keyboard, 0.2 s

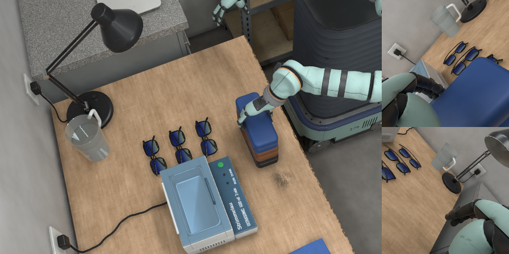R -47 1134 996, 0 100 0, -95 0 -31, 81, tips 13 -10 103, 18 89 104, 3 89 105. L 2 1197 658, 0 100 0, 95 0 30, 73, tips 12 4 104, 18 -81 105, 4 -81 105. Camera 1359, -14 87 47, 99 16 0

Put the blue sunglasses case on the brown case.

L> r3 s1 z4 thumb 0 3 0 index 0 -2 0 middle 0 -2 0
